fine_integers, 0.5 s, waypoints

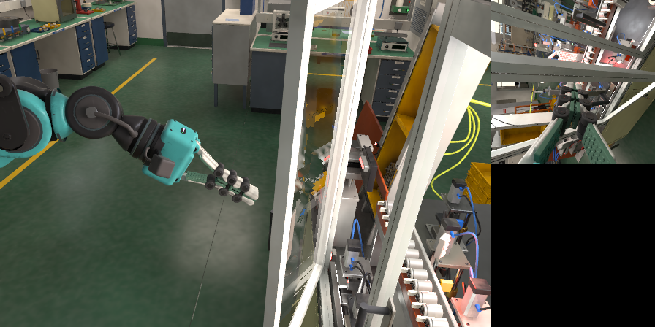R 332 -541 1464, 8 -86 -50, -6 50 -87, 0. Camera -202 -581 1812, 87 7 -48, 10 -99 4
33247,-54069,146384,-1410,26790,-15496,0

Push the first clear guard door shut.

31773,-59702,146391,-976,26857,-15549,0
